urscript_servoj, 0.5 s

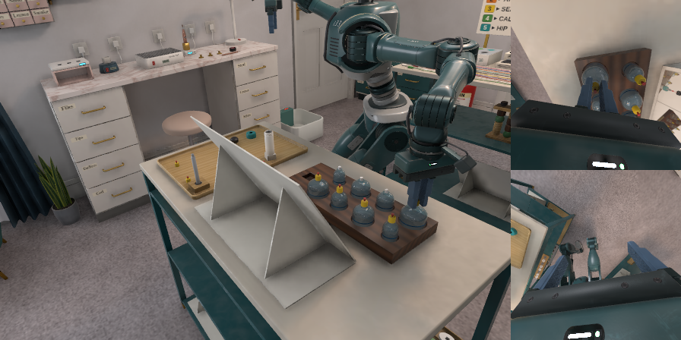R joints 113 52 -77 105 -67 114 -120, 389 -236 337, 0 0 -100, 0 -100 0, 110. L joints 89 133 -96 71 -88 84 -131, -29 742 94, 0 0 -100, 93 36 0, 14. Torso joints 335. Base. Camera 185 1397 558, 18 -85 -50, -98 -16 -9
servoj([1.9643, 0.9040, -1.3511, 1.8403, -1.1635, 1.9979, -2.0881]) # right
rq_move(0) # right
servoj([1.5577, 2.3263, -1.6714, 1.2370, -1.5291, 1.4738, -2.2899]) # left
rq_move(222) # left
set_torso([0.335])
set_base([0.000, 0.000, 0.0000])

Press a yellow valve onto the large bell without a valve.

servoj([1.9658, 0.9001, -1.3511, 1.8396, -1.1624, 1.9989, -2.0846]) # right
servoj([1.5774, 2.3219, -1.7106, 1.2278, -1.5310, 1.4461, -2.2951]) # left
rq_move(241) # left
